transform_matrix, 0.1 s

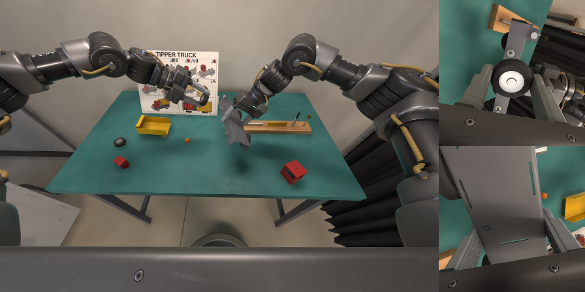R 545 -50 146, -8 57 -82, -12 81 57, 70. L 594 63 221, 12 -80 -58, 7 -58 81, 49. Base. Head 0 52. Camera 126 1 535, 62 0 -79, 0 -100 0
right matrix: -0.990 -0.119 -0.077 0.545 -0.142 0.810 0.569 -0.050 -0.006 0.574 -0.819 0.146; gripper: 0.070
left matrix: 0.991 0.068 0.117 0.594 0.134 -0.580 -0.804 0.063 0.013 0.812 -0.584 0.221; gripper: 0.049
base: 0.000 0.000 0.000
head: 0.002 0.906

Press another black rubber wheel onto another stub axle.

right matrix: -0.990 -0.119 -0.076 0.545 -0.142 0.810 0.569 -0.050 -0.006 0.574 -0.819 0.147; gripper: 0.060
left matrix: 0.991 0.068 0.116 0.594 0.134 -0.581 -0.803 0.061 0.013 0.811 -0.584 0.219; gripper: 0.039
